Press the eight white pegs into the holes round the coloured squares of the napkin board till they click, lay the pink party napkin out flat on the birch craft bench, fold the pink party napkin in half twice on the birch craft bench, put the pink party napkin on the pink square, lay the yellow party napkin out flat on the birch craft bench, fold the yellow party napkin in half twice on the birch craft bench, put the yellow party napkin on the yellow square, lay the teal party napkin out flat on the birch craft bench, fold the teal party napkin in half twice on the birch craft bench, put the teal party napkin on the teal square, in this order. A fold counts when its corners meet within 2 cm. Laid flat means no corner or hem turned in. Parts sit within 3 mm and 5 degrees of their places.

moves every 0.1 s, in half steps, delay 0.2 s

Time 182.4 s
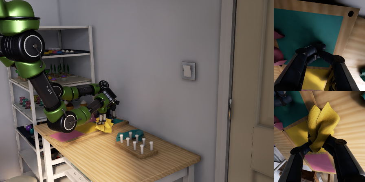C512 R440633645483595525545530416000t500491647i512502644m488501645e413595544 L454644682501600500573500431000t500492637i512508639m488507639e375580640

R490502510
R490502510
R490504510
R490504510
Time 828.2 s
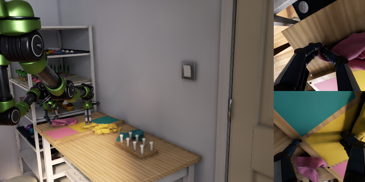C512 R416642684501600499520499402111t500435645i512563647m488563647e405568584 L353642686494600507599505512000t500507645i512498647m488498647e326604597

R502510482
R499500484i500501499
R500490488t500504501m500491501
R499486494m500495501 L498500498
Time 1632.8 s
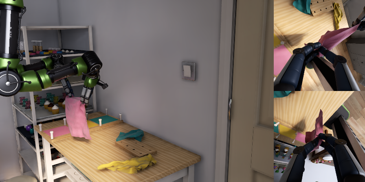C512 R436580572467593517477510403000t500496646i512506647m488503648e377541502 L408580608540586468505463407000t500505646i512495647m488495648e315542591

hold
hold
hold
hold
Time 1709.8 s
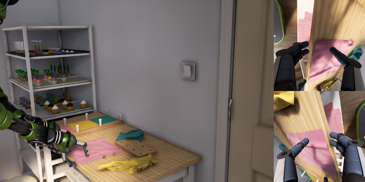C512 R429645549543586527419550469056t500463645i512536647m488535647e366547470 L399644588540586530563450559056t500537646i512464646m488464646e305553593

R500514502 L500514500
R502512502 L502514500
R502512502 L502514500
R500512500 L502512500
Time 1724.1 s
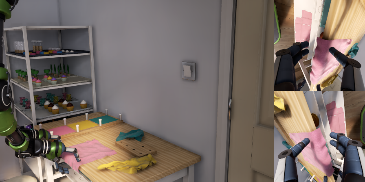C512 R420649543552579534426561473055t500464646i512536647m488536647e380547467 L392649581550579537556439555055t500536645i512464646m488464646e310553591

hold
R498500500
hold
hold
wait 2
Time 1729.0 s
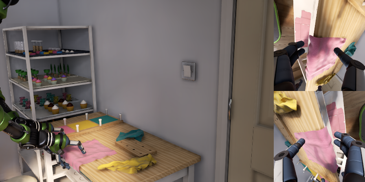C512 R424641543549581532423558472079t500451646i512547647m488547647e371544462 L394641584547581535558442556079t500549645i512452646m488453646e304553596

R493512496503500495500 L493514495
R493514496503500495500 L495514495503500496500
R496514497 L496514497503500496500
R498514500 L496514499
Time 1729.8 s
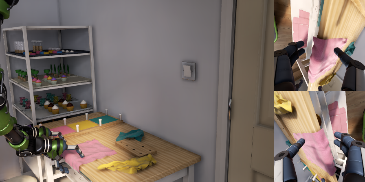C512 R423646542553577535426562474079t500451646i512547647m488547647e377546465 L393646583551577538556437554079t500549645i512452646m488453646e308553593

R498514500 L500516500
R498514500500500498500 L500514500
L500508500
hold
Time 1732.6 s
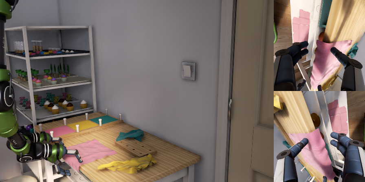C512 R422652545554576535427563474060t500461645i512538646m488538646e380549472 L393652583552577538555436553060t500540645i512463646m488462646e315553587

hold
hold
hold
hold
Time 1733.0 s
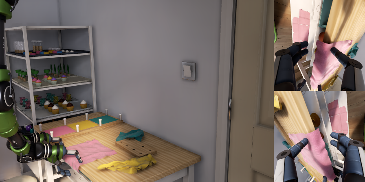C512 R422652545554576535427563474060t500461645i512538646m488538646e380549473 L393653583552577538555436554060t500540645i512463646m488462646e315553587

hold
R500500500 L498502500
R500502500
hold
R498502500 L500502500t500499500
hold
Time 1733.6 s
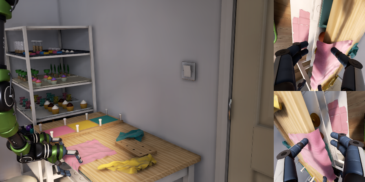C512 R422653545554576535427563474060t500461645i512538646m488538646e380549473 L393653583552577538555436553060t500540645i512463646m488462646e315553587

hold
L498502502t500498500
hold
L498502502500500500500
hold
R500500502
Lt500497500
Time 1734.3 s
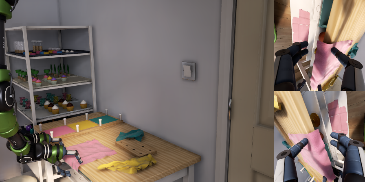C512 R422653545554576535427564474060t500461645i512538646m488538646e380549473 L393653583552576539555436553060t500540645i512463646m488462646e316553586

R500502502
hold
hold
R498502500
Lt500496500
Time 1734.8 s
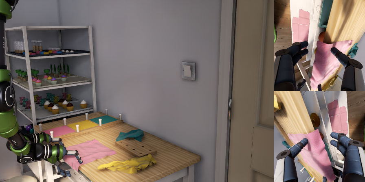C512 R422653545554576535427564474060t500461645i512538646m488538646e380549474 L393653583552576539555436553060t500540645i512463646m488462646e316553586

Lt500496501
hold
hold
hold
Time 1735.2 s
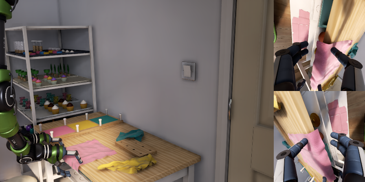C512 R422653545554576535428564474061t500460645i512538646m488538646e380549474 L393653583552576539555436553060t500540645i512463646m488462646e316553586

L500504502
Rt500502500
Lt500496499
hold
R504500503 L502504502
R507502505t500503500 L505502505
R513502509 L511502508
R514502511 L514502511
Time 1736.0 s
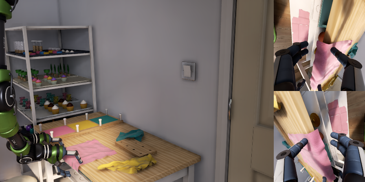C512 R422653545554576535428564474061t500460645i512538646m488538646e380549474 L393653583552576539555435553059t500539645i512463646m488462646e316553586

R516502511500500502500 L514504513
R516502511 L514504513
R512502511 L512502511t500498500
hold
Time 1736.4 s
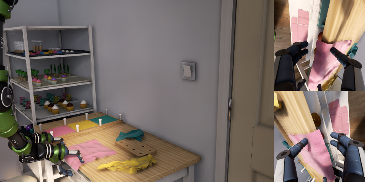C512 R424653546554576535428564474060t500461645i512538646m488538646e377550475 L395653584552576539555435553058t500538645i512463646m488462646e316553586

Lt500499500
R502502502
hold
Lt500499501
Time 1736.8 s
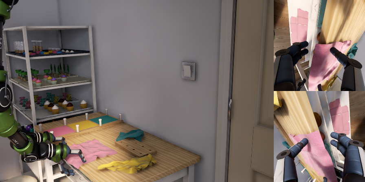C512 R425653547554576535427564474060t500461645i512538646m488538646e375550476 L397653586552576539555435553058t500538645i512463646m488462646e317553586

Lt500500501
R498496500500500500500 L500498502500500498500
R496490497500500498500 L499494504
R495484495501500496500t500502501 L499488504501498496500
R495482495t500500501 L500486502
R495486497503502496500t500499500 L498488500t500501499
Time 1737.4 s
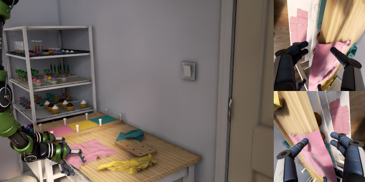C512 R425653547554576535428564474059t500462645i512538646m488538646e376550476 L397653586553576539555435553059t500539646i512463646m488462646e316553586

L498494500502500498500
Rt500499499
R500500500500500500500
Rt500499500
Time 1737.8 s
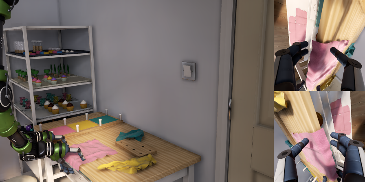C512 R425650547556575536429566475059t500462646i512538646m488538646e377549474 L397651586553575540553434553059t500539645i512463646m488462646e315553587

hold
hold
hold
hold
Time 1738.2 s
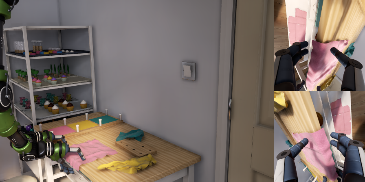C512 R425650547556575536429565475060t500461645i512538646m488538646e377549474 L397651586553574540553434553059t500539645i512463646m488462646e316553587

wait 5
R502500502 L502498502
R507500504 L505498505
R513498505 L508496510
R516498503 L510496512
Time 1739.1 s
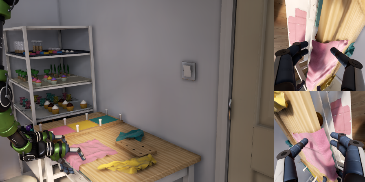C512 R425650547556575536429565475060t500461646i512538646m488538646e377549474 L397651586553574540553434553060t500539645i512463646m488462646e316553587

R518496503500498498500 L509494514
R518496502 L509492514
R514490501500500500500 L508488510498502502500
R508484502498500502500 L505484505
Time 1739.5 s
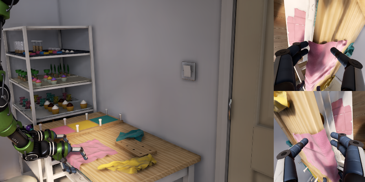C512 R428650548556574536429566475060t500461646i512538646m488538646e374549475 L399650588553575540553434553060t500539645i512463646m488462646e315553587

R504480501497500504500 L502480502497500504500
R502478502497500505500 L500480500497500504500
R502478500496500507500 L502478500497500505500
R502478502494500509500 L502478502495500507500
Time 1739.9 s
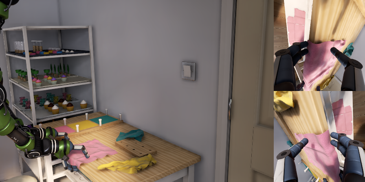C512 R430648548555576535428565474060t500461646i512538646m488538646e371549474 L400648589552576539555435553060t500539645i512463646m488462646e312553589

R502480502494500511500 L502478502492500511500
R502480502494500511500 L503478505492500511500
R502480502494500509500 L502482502492500511500
R502482502495500507500 L502486502495500507500
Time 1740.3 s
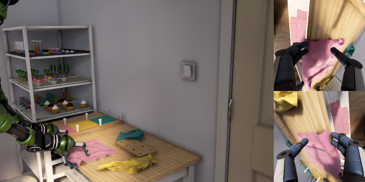C512 R430644548551580533425559472060t500461646i512538646m488538646e368547470 L400644589548580536558440556060t500539645i512463646m488462646e308553592

R500488502497500505500 L500490500
hold
L500498500
R500500500
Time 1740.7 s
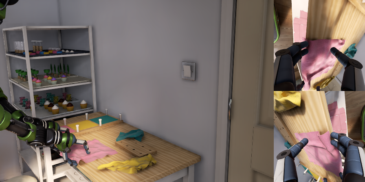C512 R430642548547583530422555471060t500461646i512538646m488538646e365546469 L400642590545583534560444557060t500539645i512463646m488462646e305553593

hold
hold
hold
hold
hold
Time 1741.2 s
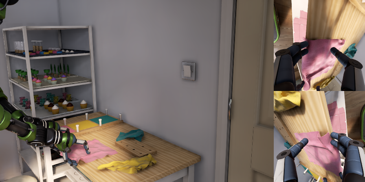C512 R430642548547583530422555470060t500461646i512538646m488538646e365546469 L400642590545583534560444557060t500539645i512463646m488462646e305553593

hold
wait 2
R493500496 L493500495
R483502493 L486502489
R474502485 L477504481498500502500
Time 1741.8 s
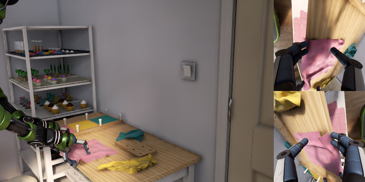C512 R430642548547583530422555470060t500461646i512538646m488538646e365546469 L400642590545583534560444557060t500539645i512463646m488462646e305553593

R471502482 L474506478
R471502482 L474506478
R476502485 L479504484
R484502491 L486502489
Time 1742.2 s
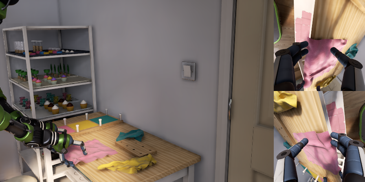C512 R426642546547583530422555471060t500461646i512538646m488538646e368546466 L397643587545583533560445558060t500539645i512463646m488462646e304553594

hold
hold
hold
hold
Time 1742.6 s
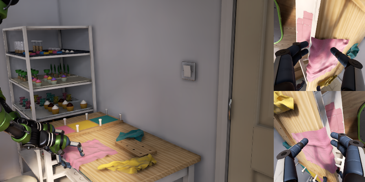C512 R424643545547583530422555471060t500461646i512538646m488538646e371545463 L395643585545583533560445558060t500539645i512463646m488462646e304553595

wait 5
R498502500498500502500t500505500i500495500m500495500 L498502500t500495500i500505500m500505500
R496506499495498503500 L496506497499500504500
R496508501495498505500t500505500 L496508497497500505500m500505500
R496510501495496505500t500505500i500495500m500495500 L497510495497500505500t500495500i500505500m500505500
R496512501495498505500t500505500i500495500m500495500 L496512497497500505500t500495500i500504500m500505500
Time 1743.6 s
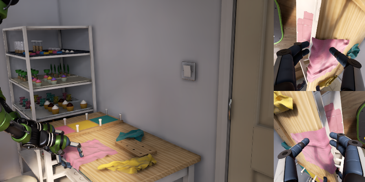C512 R423643544546584529422554469053t500464646i512534646m488534646e371545463 L395644585544584533561446558052t500535645i512466646m488466646e304553595

R496514501495498503500t500502499i500499500m500499500 L496512497t500495500
R496514501t500512497i500492498m500492498 L496512497497500504500t500500501i500501500m500501500
R496514499498498502500t500502500i500499500m500499500 L496512497t500494499i500505499m500505499
R496514499497498504500t500509498i500493499m500493499 L496514497498500502500t500499500i500501500m500501500
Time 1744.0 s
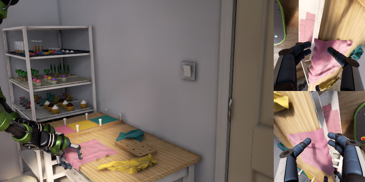C512 R423646545544586528421551467045t500469645i512530646m488531646e370545464 L394646584541586531562448559043t500530645i512470646m488471647e305553595

R498516500t500495501i500502501m500502501 L496514497t500499500
R498516500t500496501 L498514498t500502501
R498514500m500503501 L498512500m500499500
Lt500501500
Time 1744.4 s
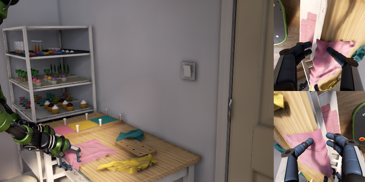C512 R422648545542587527420549465036t500474644i512527646m488527646e370546466 L394648584541586530563450559040t500529645i512472646m488472646e306553594

R500504500
hold
L500500500
hold
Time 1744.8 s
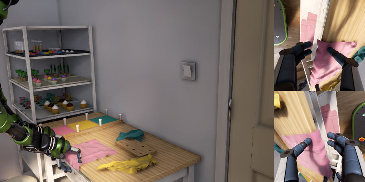C512 R422650545542587527420549465042t500470645i512529646m488529647e370546467 L394649584541586530563450559041t500530646i512471646m488471646e307553593

hold
R498500500
L498502500
R498502500
L498504500
R500502502
L500502500
